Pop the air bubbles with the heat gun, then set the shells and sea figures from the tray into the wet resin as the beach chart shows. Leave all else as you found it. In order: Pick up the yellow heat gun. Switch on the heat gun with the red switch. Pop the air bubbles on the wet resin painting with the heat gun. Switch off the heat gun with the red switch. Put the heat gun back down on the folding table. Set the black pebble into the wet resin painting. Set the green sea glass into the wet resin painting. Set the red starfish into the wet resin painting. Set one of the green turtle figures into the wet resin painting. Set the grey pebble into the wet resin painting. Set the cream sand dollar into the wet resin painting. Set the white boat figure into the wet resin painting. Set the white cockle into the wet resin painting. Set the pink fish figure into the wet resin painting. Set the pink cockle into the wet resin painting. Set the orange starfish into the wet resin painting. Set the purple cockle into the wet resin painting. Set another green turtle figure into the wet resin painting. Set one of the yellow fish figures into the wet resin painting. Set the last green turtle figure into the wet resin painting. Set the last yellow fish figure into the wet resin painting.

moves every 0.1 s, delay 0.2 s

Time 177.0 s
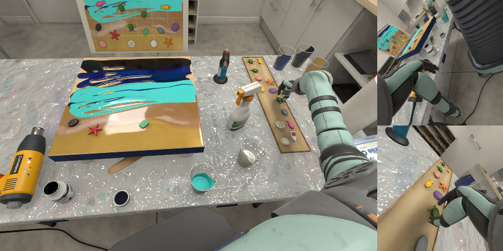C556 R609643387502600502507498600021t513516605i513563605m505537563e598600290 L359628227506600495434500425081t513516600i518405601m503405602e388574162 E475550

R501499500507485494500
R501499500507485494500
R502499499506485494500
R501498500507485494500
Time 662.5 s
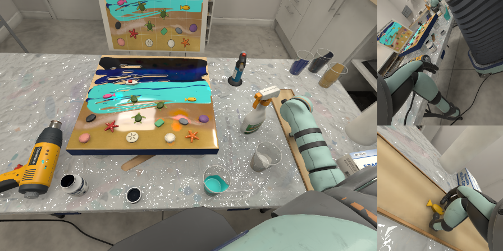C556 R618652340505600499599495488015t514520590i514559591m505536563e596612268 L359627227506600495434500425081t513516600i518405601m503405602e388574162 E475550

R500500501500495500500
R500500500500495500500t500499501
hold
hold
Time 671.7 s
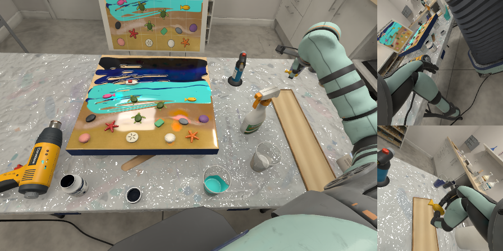C556 R596603376503600503561495579006t514525590i515550592m505536557e610586292 L359627227506600495434500425081t513516600i518405601m503405602e388574162 E475550

R488494503500496500500
R488494504500496500500
R488494504500496501500
R487494503500496501500
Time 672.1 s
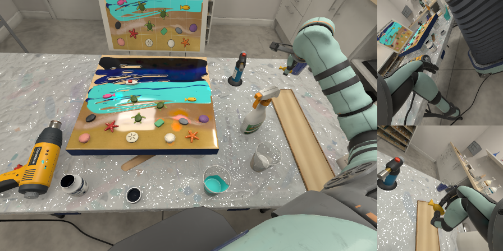C556 R590601378503600504556495582006t514525590i515550592m505536557e608586295 L359627227506600495434500425081t513516600i518405601m503405602e388574162 E475550

R487494503500496500500
R487494503500496500500
R488495502500496500500
R488495502500497501500
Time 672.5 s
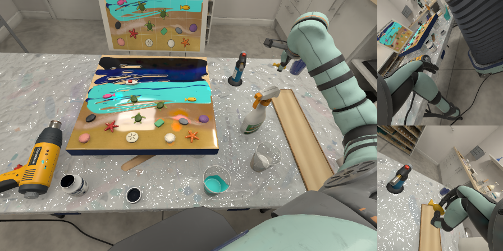C556 R584599379503600504551495586006t514525590i515550592m505536557e606585298 L359627227506600495434500425081t513516600i518405601m503405602e388574161 E475550

R487495502500497501500
R487495502500496500500
R487495502500496500500
R487495502500496500500
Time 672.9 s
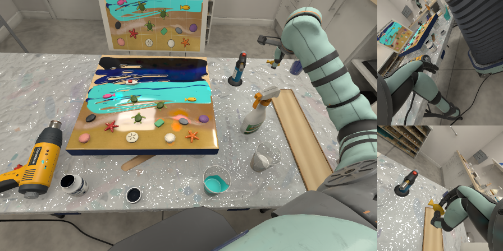C556 R579597380502600504547495588006t514525590i515550592m505536557e604585300 L359627227506600495434500425081t513516600i518405601m503405602e388574161 E475550

R487496502501496500500
R487496501501497501500
R487497500500497501500
R488498500500497500500
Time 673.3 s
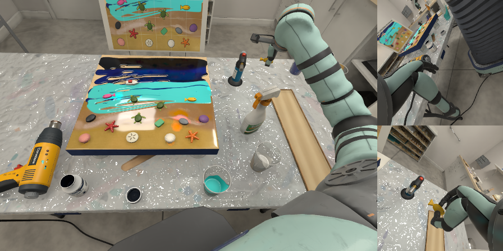C556 R573596382503600505542495591006t514525590i515550592m505536557e602584303 L359627227506600495434500425081t513516600i518405601m503405602e388574161 E475550

R490499499500498500500
R491499499500498500500
R494499499
R496499499
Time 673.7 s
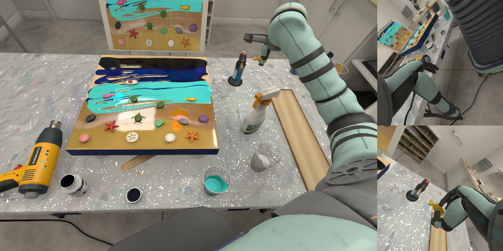C556 R567596382502600505538495592006t514525590i515550592m505536557e599585305 L359627227506600495434500425081t513516600i518405601m503405602e388574161 E475550

hold
hold
hold
R499499499
R498499499
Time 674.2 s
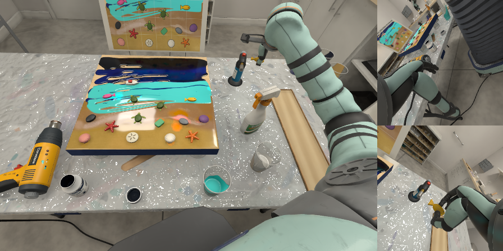C556 R566596382502600505538495592006t514525590i515550592m505536557e599585306 L359627227506600495434500425081t513516600i518405601m503405602e388574161 E475550

R496499499500499500500
R493500498
R491500498
R490500498
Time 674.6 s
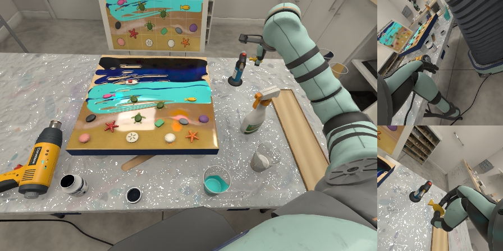C556 R564596382502600504537495593006t514525590i515550592m505536557e598585306 L359627227506600495434500425081t513516600i518405601m503405602e388574161 E475550

R490500498
R489500498
R488500497
R488500497
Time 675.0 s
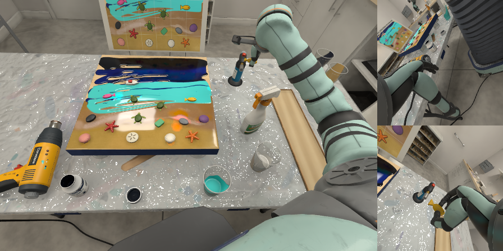C556 R559597381502600504537495593006t514525590i515550592m505536557e595586308 L359627227506600495434500425081t513516600i518405601m503405602e388574161 E475550

R489500497500499500500
R489499497
R488499498
R488501498
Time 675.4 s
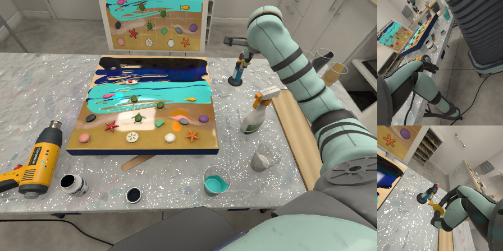C556 R554597380503600504536495593006t514525590i515550592m505536557e593587309 L359627227506600495434500425081t513516600i518405601m503405602e388574161 E475550

R489502498500499501500
R489501498
R489500498
R489500498
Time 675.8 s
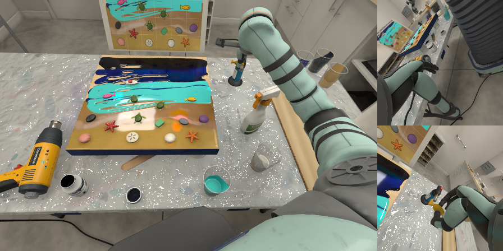C556 R548598380502600505536495593006t514525590i515550592m505536557e590588310 L359627227506600495434500425081t513516600i518405601m503405602e388574161 E475550

R488501498
R487501497
R488500497500499500500
R488500497
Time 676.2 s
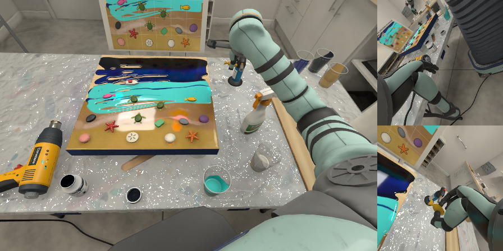C556 R542599379502600505536495593006t514525590i515550592m505536557e585590312 L359627227506600495434500425081t513516600i518405601m503405602e388574161 E475550

R489501498
R489501498
R488501497
R488501497
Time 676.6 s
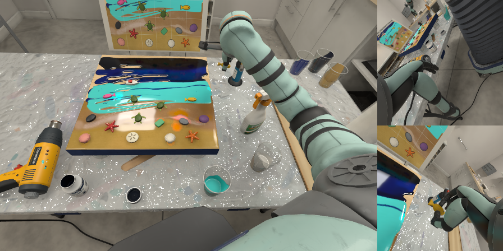C556 R536600378502600505535495594006t514525590i515550592m505536557e581591314 L359627227506600495434500425081t513516600i518405601m503405602e388574161 E475550

R488502498
R489502498500499500500
R489502498
R489503498
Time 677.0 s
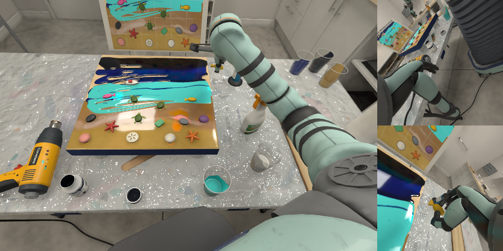C556 R531601377502600504534495594006t514525590i515550592m505536557e577592315 L359627227506600495434500425081t513516600i518405601m503405602e388574161 E475550

R489503498
R489504498e494499502
R490504497
R490504497
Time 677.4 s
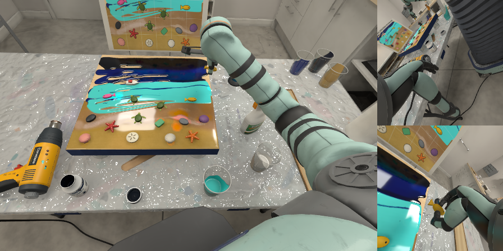C556 R526603377502600504534495594006t514525590i515550592m505536557e574593315 L359627227506600495434500425081t513516600i518405601m503405602e388574161 E475550

R490504498
R490504498
R490505498
R491505498
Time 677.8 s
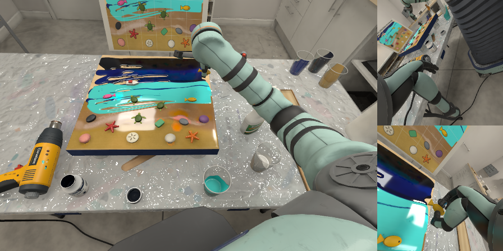C556 R521606376502600504534495594006t514525590i515550592m505536557e570593316 L359628227506600495434500425081t513516600i518405601m503405602e388574161 E475550

R491505498
R490505499500499500500
R490505499
R490505498
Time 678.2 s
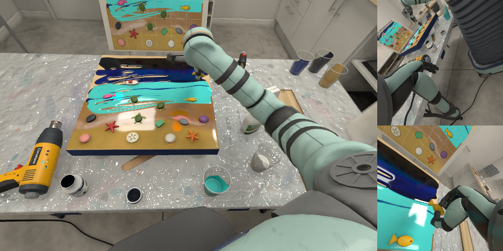C556 R516609376502600504534495594006t514525590i515550592m505536557e567594316 L359628227506600495434500425081t513516600i518405601m503405602e388574161 E475550

R490505498500500501500
R491505498
R491505498
R491505498
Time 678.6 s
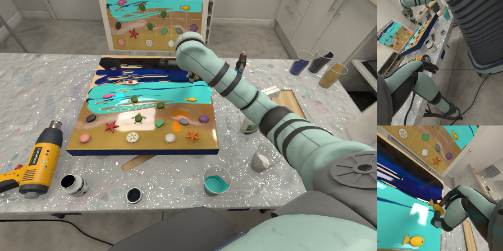C556 R511612375502600504533495594006t514525590i515550592m505536557e564595316 L359628227506600495434500425081t513516600i518405601m503405602e388574161 E475550

R491506498
R491506498
R491506498
R492506498
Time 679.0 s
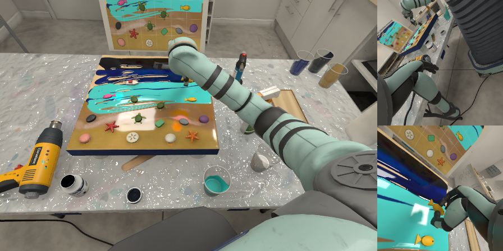C556 R506615375502600504533495594006t514525590i515550592m505536557e560596316 L359628227506600495434500425081t513516600i518405601m503405602e388574161 E475550

R492506499
R492506499
R492507498
R493508498
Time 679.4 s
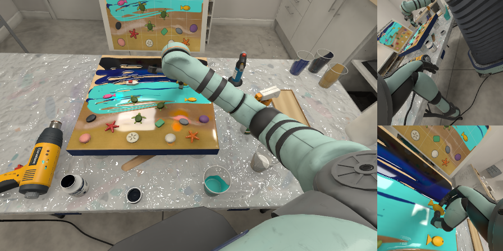C556 R502618374502600504533495594006t514525590i515550592m505536557e557596316 L359628227506600495434500425081t513516600i518405601m503405602e388574161 E475550

R494506498
R495504499
R497503499e499498502
R499501498
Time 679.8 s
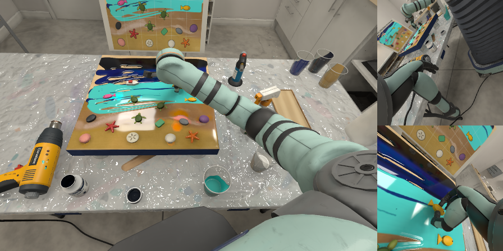C556 R498622374502600504533495594006t514525590i515550592m505536557e555597315 L359628227506600495434500425081t513516600i518405601m503405602e388574161 E475550

hold
R501499499
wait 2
R501500500
R500501500
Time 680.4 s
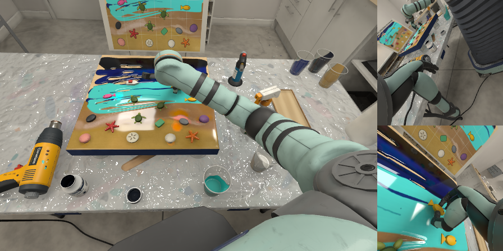C556 R498623374502600504533495594006t514525590i515550592m505536557e554596316 L359628227506600495434500425081t513516600i518405601m503405602e388574161 E475550

R500502500
R501502501
R502502501
R501501501
